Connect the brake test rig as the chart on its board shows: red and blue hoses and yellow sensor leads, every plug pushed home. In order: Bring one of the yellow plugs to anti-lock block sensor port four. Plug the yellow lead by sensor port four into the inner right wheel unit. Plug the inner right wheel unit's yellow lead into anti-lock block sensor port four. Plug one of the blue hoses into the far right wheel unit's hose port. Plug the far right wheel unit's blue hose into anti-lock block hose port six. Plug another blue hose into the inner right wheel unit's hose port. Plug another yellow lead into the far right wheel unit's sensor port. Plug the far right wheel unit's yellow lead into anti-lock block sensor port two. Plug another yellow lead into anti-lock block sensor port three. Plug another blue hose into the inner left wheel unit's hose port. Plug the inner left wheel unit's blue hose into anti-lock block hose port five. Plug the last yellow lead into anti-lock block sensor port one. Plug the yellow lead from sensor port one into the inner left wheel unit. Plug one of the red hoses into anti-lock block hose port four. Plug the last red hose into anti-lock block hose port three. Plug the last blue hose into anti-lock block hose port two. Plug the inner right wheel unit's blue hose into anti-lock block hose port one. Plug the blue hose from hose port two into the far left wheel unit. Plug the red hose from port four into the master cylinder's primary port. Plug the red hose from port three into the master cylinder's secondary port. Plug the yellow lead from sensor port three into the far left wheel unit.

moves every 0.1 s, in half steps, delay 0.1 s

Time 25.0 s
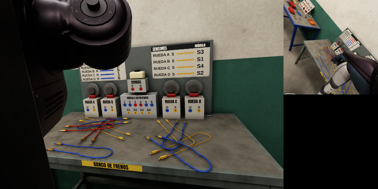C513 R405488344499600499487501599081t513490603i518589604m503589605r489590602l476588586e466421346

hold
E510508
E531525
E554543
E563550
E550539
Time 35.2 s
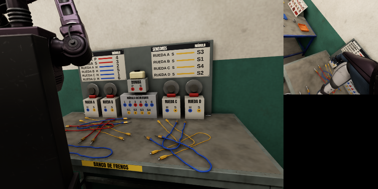C513 R361488434499600499487501599081t513490603i518589604m503589605r489590602l476588586e422421436

hold
hold
hold
hold
hold
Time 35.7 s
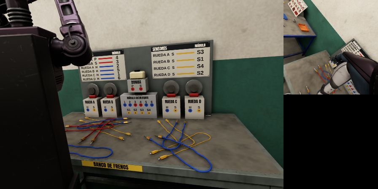C513 R361488434499600499487501599081t513490603i518589604m503589605r489590602l476588586e422421436

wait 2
R500498500
R500486500e500486500
R498470501e500470500
R498456499e500458500
R498454499e500456500
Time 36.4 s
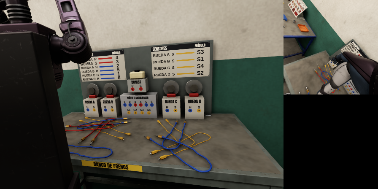C513 R361483434499600499487501599081t513490603i518589604m503589605r489590602l476588586e422418436

R500460500e498456501
R500474500e498468501
hold
hold
hold
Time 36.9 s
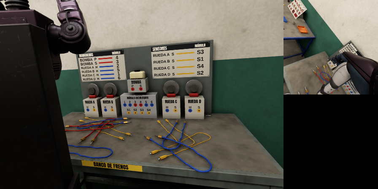C513 R361477433499600499487501599081t513490603i518589604m503589605r489590602l476588586e422409436

hold
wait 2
Ri499500500m500490501r500495501l500499500
Ri497500500m500464490r500472498l501485506
Ri496500500m501450470r501448478l504459500
Ri496500500m502461461r502452460l506447479
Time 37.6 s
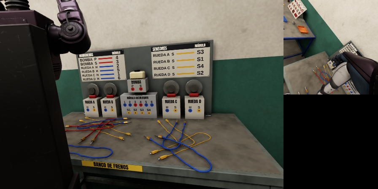C513 R361476433499600499487501599075t513490603i516589604m503566602r490573603l477580589e422409436

Rm502481469r501473457l504461462
Rr501493473l502484465
Rm500498494r501499493l500500483
Rm500500496r500500498l500501494
Rr500500498l500500497
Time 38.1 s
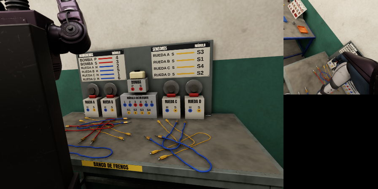C513 R361476433499600499487501599060t513489603i513588604m505536564r492534558l482533553e422409436

R498500499
R497502497496498499500
R498504492494496500500
R497506490490494501500
R496508486488492501500e501514527
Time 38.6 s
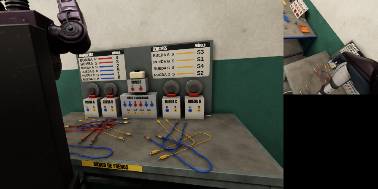C513 R361477432500600496485503599060t513489603i513588604m505537562r492534556l482532550e422410437

R495508483484492500500e500518533
R497508480482490501500e501520535
R496508476478488502500e502522539
R495506474476486502500e501528543
R497504472474486503500e502534547
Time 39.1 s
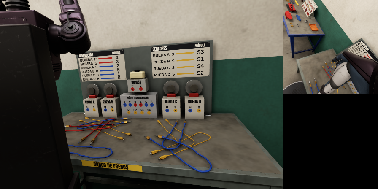C513 R360479427500598481477519595060t513489603i513588604m505537562r492534556l482532550e422414444

R498504469470484504500e503538549
R498502468466482505500e504544553
R500496467464482505500e502550555
R500492467463480508500e503558557
R502488467461480510500e505564557
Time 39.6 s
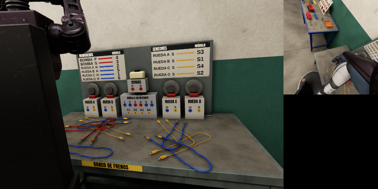C513 R360479418501589454462542582060t513489603i513588604m505537562r492534556l482532550e423424457

R502482468459480511500e505572557
R505478472456480514500e506580554
R507472478455480516500e507588552
R508468483453482519500e509596549
R510464491451482519500e509602543
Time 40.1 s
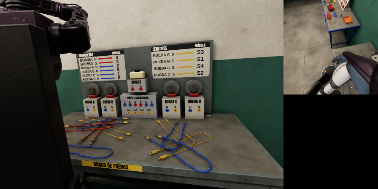C513 R361473411502567425443562554060t513489603i513588604m505537562r492534556l482532550e424443471

R514462496450484521500e512610538
R516460506451486525500e512616530
R519458516449488528500e514622521
R522460527448490530500e520628511
R524464537446494531500e521632501
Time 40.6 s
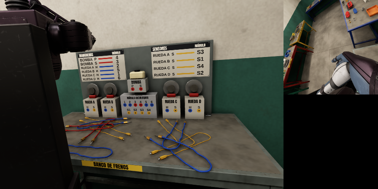C513 R365462412502529404424563518060t513489603i513588604m505537562r492534556l482532550e427470479

R527468547447498533500e520634489
R530476558447500533500e521636476
R534484566447504533500e523634463
R538496573447510533500e528634449
R541508578448514532500e529630437
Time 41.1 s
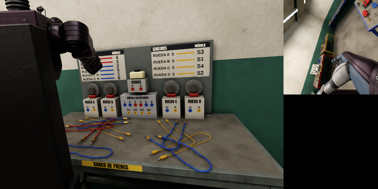C513 R373454426500483401409541493060t513489603i513588604m505537562r492534556l482532550e433504476

R544520581448518532500e532626423
R549534582448522530500e532618411
R552548579449526528500e535610398
R557562576450530523500e538600386
R560574569452534521500e540586376
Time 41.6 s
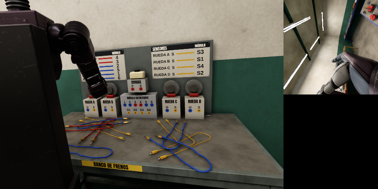C513 R385461447492441420401513501060t513489603i513588604m505537562r492534556l482532550e441534456

R564584562453536517500e540574368
R567594551454540512500
R570602539454540508500
R573606526457540503500
R579604518455540502500
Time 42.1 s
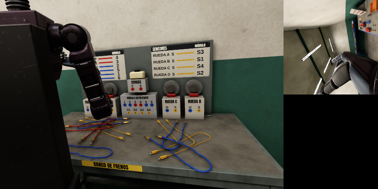C513 R402483462478413455405508531060t513489603i513588604m505537562r492534556l482532550e452552422

R594602521440540501500
R625596542410534513500
R658584568386524538500
R674572578380516565500e527474414
R668564572390510585500e513480441
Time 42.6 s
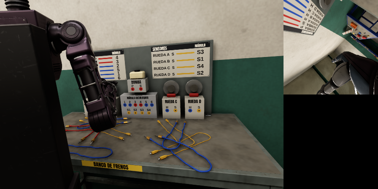C513 R434506475488405530414525544060t513489603i513588604m505537562r492534556l482532550e462550387

R653562555408508597500e504486460
R643564539422510603500e500488469
R634566521435512608500e500490475
R628568506447514611500e498490478
R616570492457518611500e499492480
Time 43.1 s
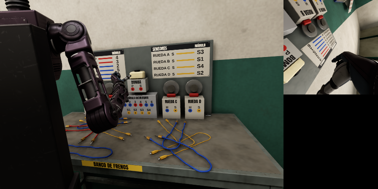C513 R475523487550467580414479546060t513489603i513588604m505537562r492534556l482532550e465546376

R605570481465522611500
R592566472475524608500
R582562464482528606500e498492484
R570558459487532601500e498492484
R563552455492536597500e498492486
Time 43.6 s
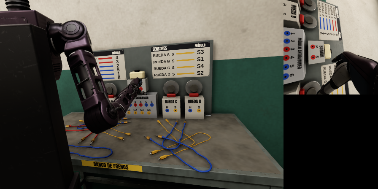C513 R501543479560542568468435569060t513489603i513588604m505537562r492534556l482532550e466543370

R554548453495538592500e498492486
R547544452500540587500e499494488
R539540452502540580500e501494487
R533534452503540574500e501494487
R529528453505540565500e501492489
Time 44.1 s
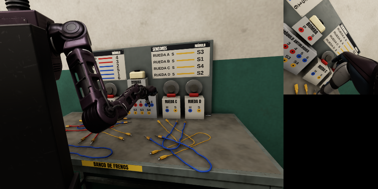C513 R514556466530580552542440568060t513489603i513588604m505537562r492534556l482532550e466540366

R526524456505540559500e501492489
R522522457506540554500e502492491
R516518461505538550500e502494491
R513514463505534542500e502494493
R512512466504532538500e502494493
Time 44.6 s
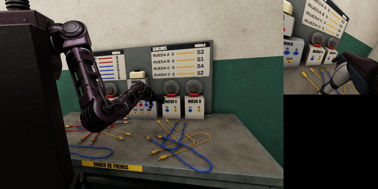C513 R519562454506586550585469543060t513489603i513588604m505537562r492534556l482532550e466538363

R510512468503530534500e502494493
R507510473503528528500e503496495
R505508478504524524500e503496495
R504504482503520520500e503496497
R503504487502516514500e502496499
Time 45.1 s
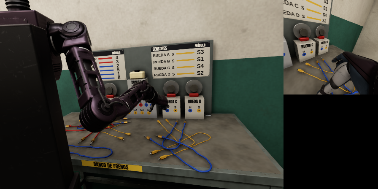C513 R521565447495584554598493520060t513489603i513588604m505537562r492534556l482532550e466537361

R501502489501512510500
R500502494500508506500
R499500498499504504500
R498500501
hold
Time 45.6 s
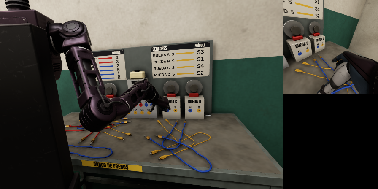C513 R522566445493584554599501512060t513489603i513588604m505537562r492534556l482532550e466537361

hold
hold
hold
R495498503
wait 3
R498508517t500510501i500489501
R500516531t500512501i500488501e516508521
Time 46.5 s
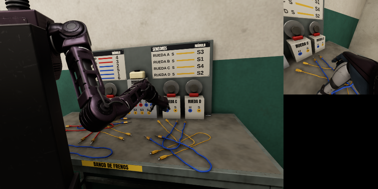C513 R521566445493584554599501512060t513489603i513588604m505537562r492534556l482532550e466537361

R501526549500498500500t500515501i500487501e521514534
R501534560t500512500i500490500e517522547
R501536566t500513500i500489500e511530559
R501536568t500513500i500490500
R502536570499498498500t500504500i500498500
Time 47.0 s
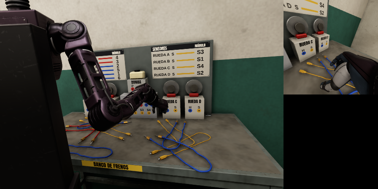C513 R522572456492583555599501513032t513508605i513569606m505537562r492534556l482532550e470541371

R502538570t501517497i501484497m500500498r500500498l501501499
R501538568t500502500i500496500m500499500r500500499l501500500
R501538568t500501500i500496500m500500501
R501538568500498500500i499505501m500500501r500500501
R501538566
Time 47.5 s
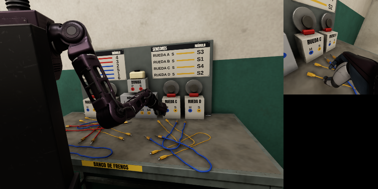C513 R523582474492584554599500514015t513519604i513559605m505536562r492534555l482533550e471547388

R500530554
R501522541
R499512521
hold
hold
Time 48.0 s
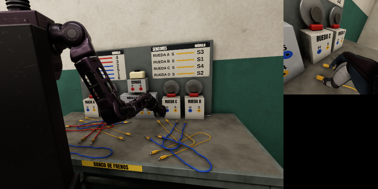C513 R524589486492584554599500515019t513517604i512561606m505537562r492534556l482532550e471549400

hold
R498498501
hold
hold
R498502501502498499500
R501504502
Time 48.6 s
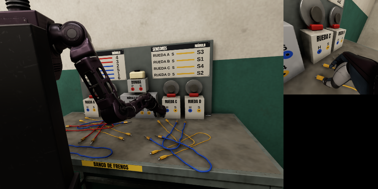C513 R524589486492584554599500515019t513517604i512561606m505537562r492534556l482532550e471549400

R501508502500496500500
R499508504500496500500
R498510507500496500500
R496510507499496498500
R495510505499494498500
